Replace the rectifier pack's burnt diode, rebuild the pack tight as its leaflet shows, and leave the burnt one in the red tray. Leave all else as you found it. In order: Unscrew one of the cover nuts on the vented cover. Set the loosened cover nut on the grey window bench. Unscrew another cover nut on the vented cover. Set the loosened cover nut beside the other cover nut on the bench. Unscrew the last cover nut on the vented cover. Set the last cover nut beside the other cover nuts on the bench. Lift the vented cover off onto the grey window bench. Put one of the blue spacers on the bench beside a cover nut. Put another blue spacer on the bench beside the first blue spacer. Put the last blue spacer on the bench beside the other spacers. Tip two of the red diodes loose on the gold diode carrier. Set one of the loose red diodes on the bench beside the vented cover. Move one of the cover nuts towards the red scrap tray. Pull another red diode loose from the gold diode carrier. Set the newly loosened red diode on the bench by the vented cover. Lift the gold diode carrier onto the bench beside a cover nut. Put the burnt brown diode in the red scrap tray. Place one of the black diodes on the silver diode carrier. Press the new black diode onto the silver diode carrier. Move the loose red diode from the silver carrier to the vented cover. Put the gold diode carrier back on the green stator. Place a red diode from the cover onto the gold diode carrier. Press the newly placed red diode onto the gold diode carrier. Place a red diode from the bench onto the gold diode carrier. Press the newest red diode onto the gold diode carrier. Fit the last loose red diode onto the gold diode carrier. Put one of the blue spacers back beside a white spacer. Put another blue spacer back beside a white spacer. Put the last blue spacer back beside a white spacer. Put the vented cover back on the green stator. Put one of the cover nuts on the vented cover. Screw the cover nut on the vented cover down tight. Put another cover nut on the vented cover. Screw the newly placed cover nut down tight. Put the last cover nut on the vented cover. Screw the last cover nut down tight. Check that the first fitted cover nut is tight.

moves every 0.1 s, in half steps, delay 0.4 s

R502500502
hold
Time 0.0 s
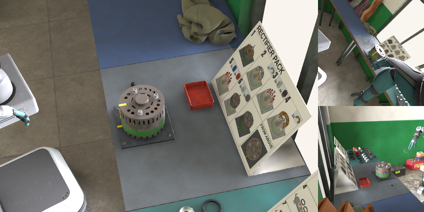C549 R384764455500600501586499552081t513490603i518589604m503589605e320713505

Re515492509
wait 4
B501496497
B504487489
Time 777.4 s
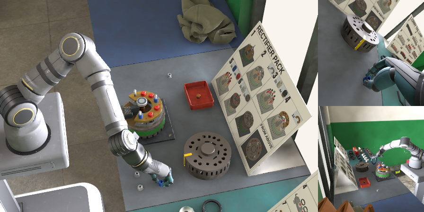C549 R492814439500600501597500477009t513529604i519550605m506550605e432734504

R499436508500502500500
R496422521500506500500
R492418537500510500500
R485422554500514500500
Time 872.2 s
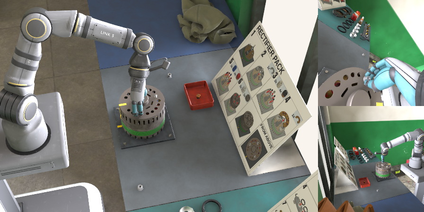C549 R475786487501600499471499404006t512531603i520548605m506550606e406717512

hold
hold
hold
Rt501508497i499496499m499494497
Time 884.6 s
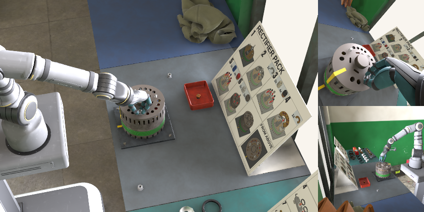C549 R476786487500600501587500550005t513532604i520549605m505548604e384707463

R502500502500510500500t501517493i498493497
R502500502500520500500t501516494i498494498
R502500502500534500500t501515494m500495498
R502500502500546500500t501514494i498495498
R502500502500552500500t501514495m500496498e487494531
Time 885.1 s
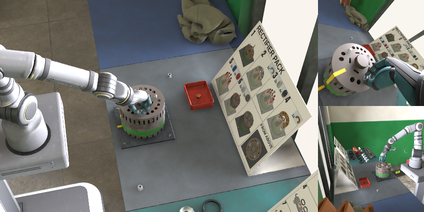C549 R476786487500600501588500548004t513532604i520549605m505548604e383706464

R504500502500554500500t501513495
R504500502500554500500t501515494i499494498m500495498
R504500500500552500500t501517493m501494497
R504498500502546500500i498493497
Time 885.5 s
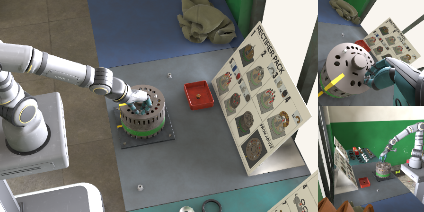C549 R476786487500600501596500527004t513532604i520549605m504548604e381705468

R504498500500534500500
R504498500500520500500t502517493i498493498m500494497
hold
hold
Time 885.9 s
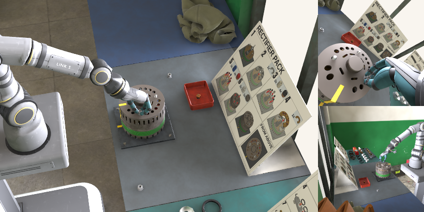C549 R476786487500600501600500494004t513532604i521549605m505548604e380705473

hold
R504498500500510500500t501515494i498494498m500495498
R504498500500522500500t501514495i498495498
R504498500500536500500t501513495m500496498
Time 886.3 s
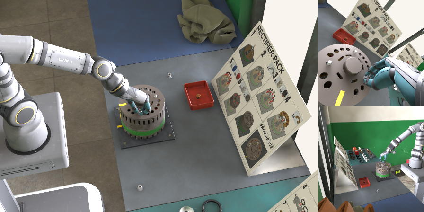C549 R476786487500600501598500482004t513532604i521549605m505549604e381705473

R504500500500546500500t501512495
R504500500500552500500t501512496i499496498
R504500500500554500500e528500519
R504500500500556500500t502515494i498494498m500495498
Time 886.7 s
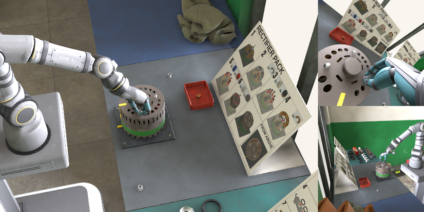C549 R476786487500600501597500474004t513532604i520549605m505549604e381704473

R504498500500554500500t502517493m500494497
R504498498498546500500i498493498
R504500498498534500500t502517493m500493497
R504500498500520500500
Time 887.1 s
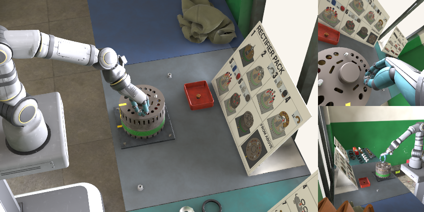C549 R476786487500600501583500444004t513532604i521549604m505549604e385704476

hold
Rt502515494m501494497
Ri499494498m501494498
Rt502514495m501495498
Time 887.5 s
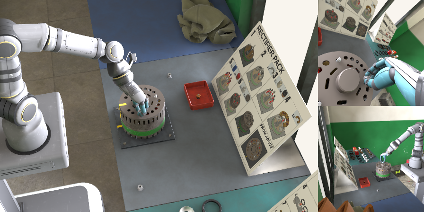C549 R475786487501600500565500424004t513532604i520548605m504549604e390705482

R504500498500502500500t501513495i498495498
R504500498500510500500
R504500498500520500500t501512496i498496498m500496498
R504500498500534500500t501511496
R504500498500546500500e522510554
R504500498500552500500t501514495i499495498m500495498
